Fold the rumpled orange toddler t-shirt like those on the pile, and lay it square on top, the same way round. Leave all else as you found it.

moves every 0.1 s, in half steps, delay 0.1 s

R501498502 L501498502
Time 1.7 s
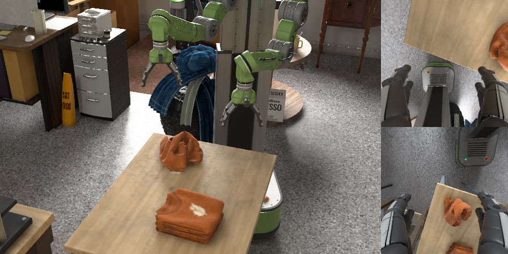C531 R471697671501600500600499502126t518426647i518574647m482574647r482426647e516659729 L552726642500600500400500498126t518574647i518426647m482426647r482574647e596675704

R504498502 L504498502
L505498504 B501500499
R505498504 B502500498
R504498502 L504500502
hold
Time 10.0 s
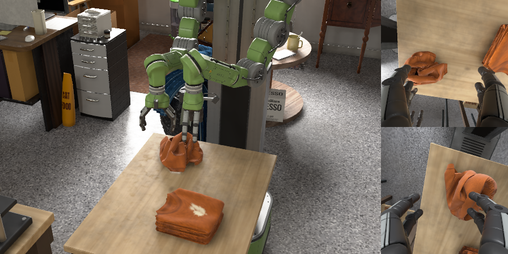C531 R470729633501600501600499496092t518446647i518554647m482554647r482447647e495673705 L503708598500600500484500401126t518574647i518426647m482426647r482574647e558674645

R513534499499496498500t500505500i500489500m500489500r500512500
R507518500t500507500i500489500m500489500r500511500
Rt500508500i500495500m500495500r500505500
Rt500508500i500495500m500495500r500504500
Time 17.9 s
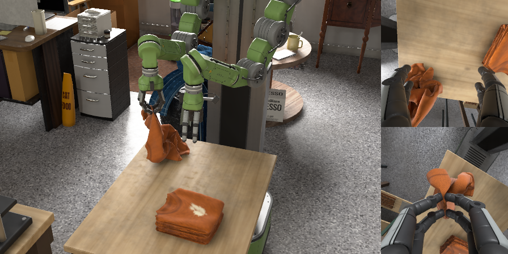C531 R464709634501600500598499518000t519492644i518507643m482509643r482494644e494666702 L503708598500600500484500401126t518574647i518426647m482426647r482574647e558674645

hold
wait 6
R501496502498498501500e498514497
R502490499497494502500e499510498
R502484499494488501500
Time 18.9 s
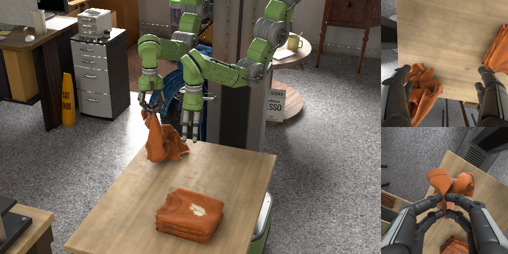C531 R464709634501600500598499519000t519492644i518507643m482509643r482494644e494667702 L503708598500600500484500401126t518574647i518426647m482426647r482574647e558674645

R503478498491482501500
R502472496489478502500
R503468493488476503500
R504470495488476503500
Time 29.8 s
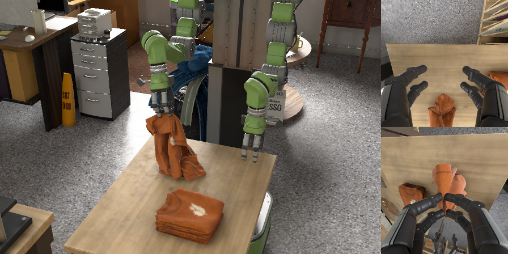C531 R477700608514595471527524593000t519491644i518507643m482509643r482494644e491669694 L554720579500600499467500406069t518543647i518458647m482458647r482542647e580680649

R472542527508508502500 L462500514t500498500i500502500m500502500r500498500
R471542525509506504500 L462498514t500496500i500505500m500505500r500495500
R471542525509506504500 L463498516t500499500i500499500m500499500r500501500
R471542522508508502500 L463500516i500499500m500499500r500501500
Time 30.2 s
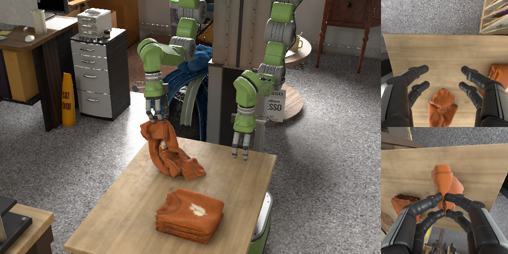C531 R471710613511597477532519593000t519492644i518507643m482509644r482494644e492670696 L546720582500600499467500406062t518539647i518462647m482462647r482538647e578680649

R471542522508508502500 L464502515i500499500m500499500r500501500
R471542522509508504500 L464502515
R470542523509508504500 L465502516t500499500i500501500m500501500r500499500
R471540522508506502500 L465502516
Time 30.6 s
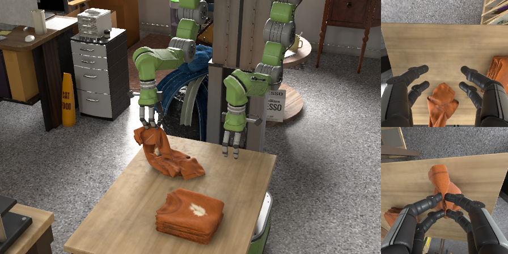C531 R465719617509598483537513592000t519492644i518507643m482509644r482494644e492672697 L538721584500600499467500406062t518539647i518461647m482461647r482539647e576680649

R474540523508506502500 L467500515
R479532520507506503500 L471498510m500501500r500499500
R482524516505504504500 L479498508
R491512508504502502500 L489500505
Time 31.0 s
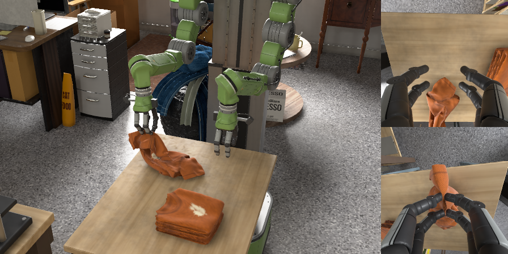C531 R459727622507599488541509591000t519492644i518507643m482509644r482494643e491673697 L532721587500600499467499406061t518538647i518461647m482461647r482539647e573680649

hold
L501498502
hold
hold
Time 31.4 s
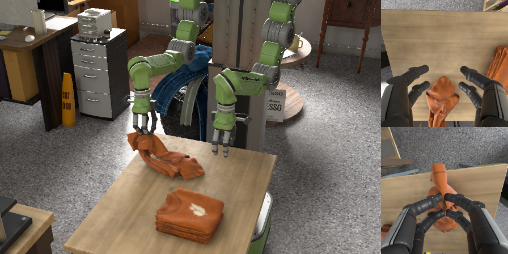C531 R458728622506599489541508591000t519492644i518507643m482509644r482494643e491673697 L531721587500600499467499406061t518538647i518461647m482462647r482538647e573680649

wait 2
L495506508500504500500t500497500i500504500m500504500r500496500
L488514514500508500500t500493499i500509499m500509499r500491499
L479522522500514500500t500498500i500502500m500502500r500498500
L473526526500518500500t500494499i500508499m500508499r500492499
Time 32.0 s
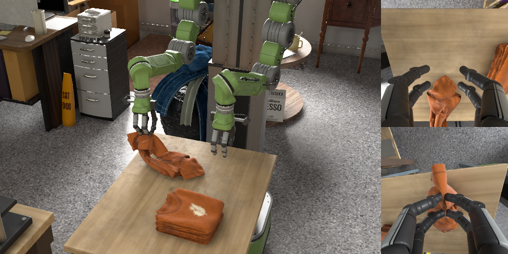C531 R458728622506599489541508591000t519492644i518507643m482509644r482494643e491673697 L529722588500600500464500407054t518535647i518465647m482465647r482535647e573680650

L471528529500520500500t500501500i500498500m500498500r500502500
L470528532501518502500t500500501i500499500m500499500r500501500
L470528532499518503500t500502501
L469528530498520501500i500500501m500500501r500500501
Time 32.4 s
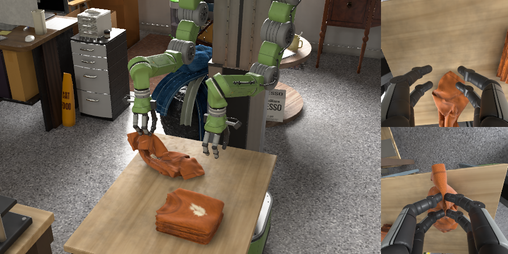C531 R458728622506599489541508591000t519492644i518507643m482509644r482494643e491673697 L523728594500600500452500412050t518533647i518467646m482468646r482533646e572681652

L471528529500520500500t500496499i500506499m500506499r500494499
L468526529501518502500t500497499i500502500m500502500r500498500
L470528528499518503500t500496499i500504499m500504499r500496499
L472530524498518501500t500500501i500499500m500499500r500501500
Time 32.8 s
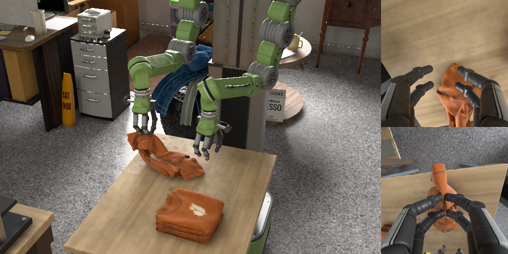C531 R458728622506599489541508591000t519492644i518507643m482509644r482494644e491673697 L516735600500600500441500420045t518531646i518470646m482470646r482530646e571681654

L478536518500514500500
L486540511501508502500i500499501m500498501
L495538508499504503500r500501501
L496528505498504501500t500500499
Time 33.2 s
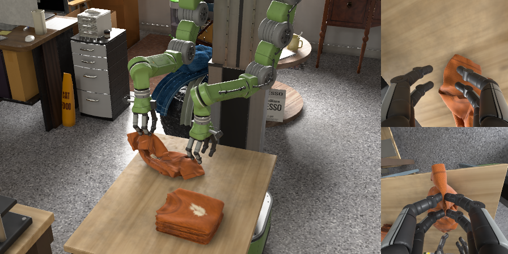C531 R458728622506599489541508591000t519492644i518507643m482509644r482494643e491673697 L511742604500600500433500426046t518531647i518469646m482469646r482530646e569681655

L498514504
L499504503
hold
hold
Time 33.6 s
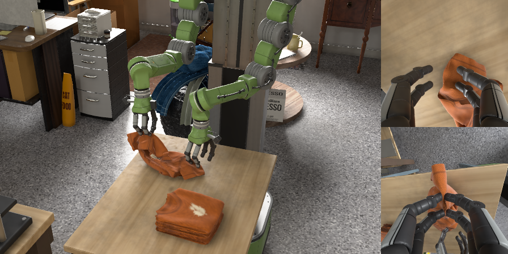C531 R458728622506599489541508591000t519492644i518507643m482509644r482494644e491673697 L510746604500600500431500427046t518531646i518469647m482469647r482531647e569681655

hold
hold
L503498501
L503498498
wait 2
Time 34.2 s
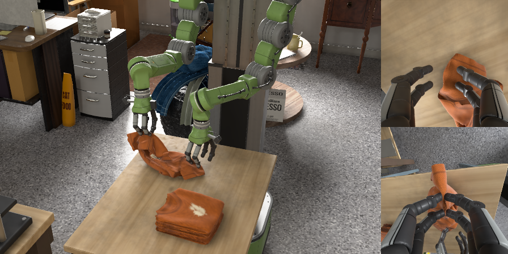C531 R458728622506599489541508591000t519492644i518507643m482509644r482494643e491673697 L511746604500600499432500427046t518531646i518469647m482469647r482531647e569681655

hold
L502508503
L502516503
L502522503
L503522501
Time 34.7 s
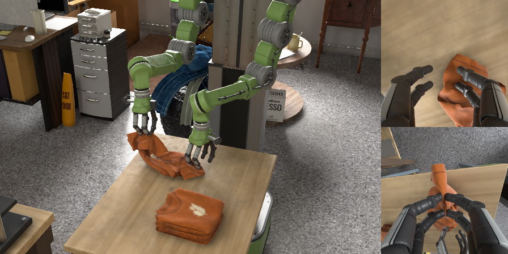C531 R458728622506599489541508591000t519492644i518507643m482509644r482494643e491673697 L511749604500600499432500427046t518531646i518469647m482469647r482531647e569681655

L503522501
L503520501
L501512502
L505510504
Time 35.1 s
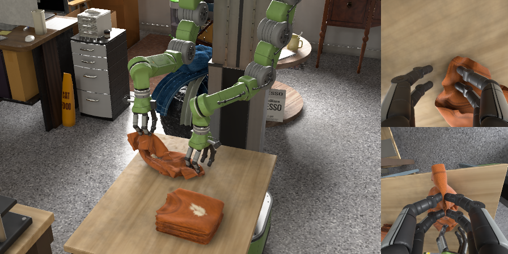C531 R458728622506599489541508591000t519492644i518507643m482509644r482494643e491673697 L510752604499600499431499427046t518531646i518469647m482469647r482529646e569681655

Li500502500m500502500r500500501
Lt500492499i500514497m500514497r500488498
Lt500483496i500526492m500526492r500476493
Lt500478493i500531488m500531488r500469489
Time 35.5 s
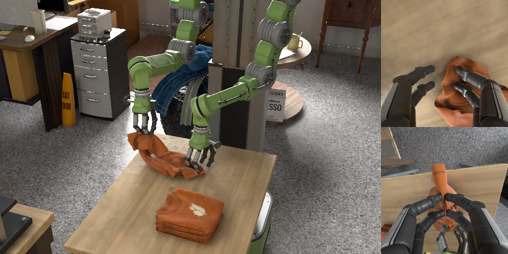C531 R458728622506599489541508591000t519492644i518507643m482509644r482494643e491673697 L510752604499600499432498427033t518527646i518477645m482477645r482525645e569681655

Lt500479493i500526489m500526489r500472489
Lt500491499i500509498m500510498r500488498
R502498503 Lt500497501i500501502m500505500r500494500
Lt500500501i500499502m500502501r500497501
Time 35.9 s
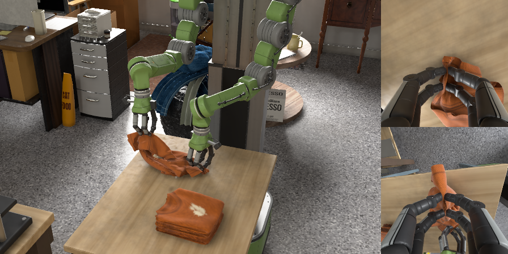C531 R458728622506599489541508591000t519492644i518507643m482509644r482494643e491673697 L510753604500600499432499427000t518511643i518495640m482492642r482509642e569681655

Lt500501501i500497502m500501501r500499501
Lt500501501i500496502m500500501r500500501
Lt500504502i500492503m500495502r500505502
Lt500508503i500488504m500490503r500510504
Lt500509503i500488503m500489503r500512504
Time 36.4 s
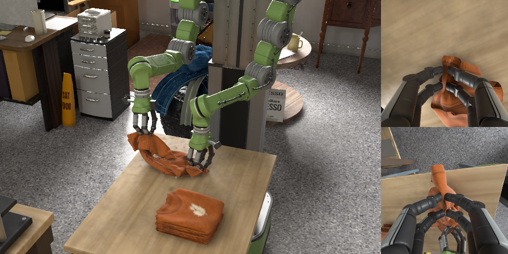C531 R458728622506599489541508591000t519492644i518507643m482509644r482494643e491673697 L510753604500600499432499427005t518512644i518491643m482490644r482509643e569681655

Lt500510503r500513504
Lt500509503r500513504
Lt500502501i500503499m500503499r500502502
Lt500494499i500512497m500512497r500492499
